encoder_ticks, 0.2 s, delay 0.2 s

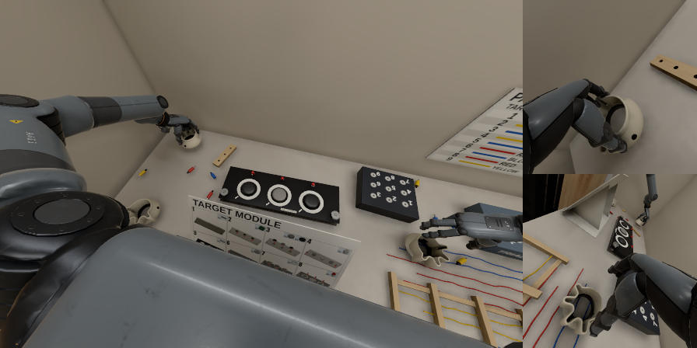R joints 45 102 -91 84 -24 64 52, 392 -469 133, 0 0 -100, 8 100 0, 96, tips 17 -13 122, 29 102 125, 6 107 125, -13 40 67. L joints 52 80 -82 70 130 -27 -42, 586 527 70, 0 0 -100, -95 31 0, 54, tips 16 2 124, 28 -94 126, 6 -45 64, -13 -42 57. Torso joints 727. Base. Head 17 57. Camera 117 21 668, 52 16 -84, 29 -96 0
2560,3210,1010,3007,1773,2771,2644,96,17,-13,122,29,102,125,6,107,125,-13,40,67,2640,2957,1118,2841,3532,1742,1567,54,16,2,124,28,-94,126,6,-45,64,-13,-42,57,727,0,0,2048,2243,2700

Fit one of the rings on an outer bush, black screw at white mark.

2560,3210,1010,3007,1773,2771,2644,96,17,-13,122,30,106,123,6,107,125,-13,40,66,2696,3054,1068,3015,3453,1772,1668,39,19,-19,125,27,-77,127,6,-45,64,-13,-42,57,727,0,0,2048,2243,2700
